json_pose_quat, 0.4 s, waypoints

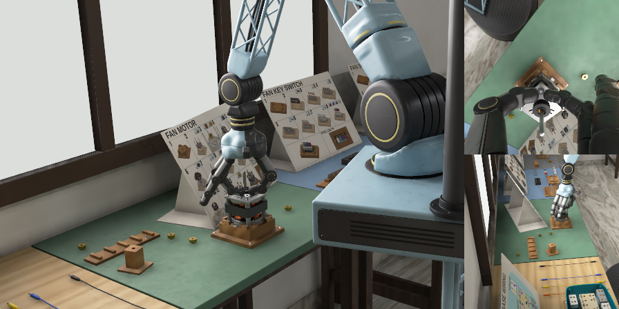R 508 -228 930, 0 0 -100, 90 43 0, 7, tips 0 -17 158, 30 107 171, 0 13 160, -30 100 173. Base. Camera -184 1257 1524, 42 -86 -29, -90 -42 -6
{"arm": {"position": [0.508, -0.228, 0.930], "rotation": [0.000, -0.536, -0.845, 0.000], "gripper": 0.007, "thumb": [0.000, -0.017, 0.158], "index": [0.030, 0.107, 0.171], "middle": [0.000, 0.013, 0.160], "ring": [-0.030, 0.100, 0.173]}, "base": [0.000, 0.000, 0.000]}

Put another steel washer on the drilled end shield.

{"arm": {"position": [0.508, -0.228, 0.926], "rotation": [-0.001, -0.539, -0.842, 0.000], "gripper": 0.000, "thumb": [0.000, -0.014, 0.156], "middle": [0.000, 0.008, 0.157]}}
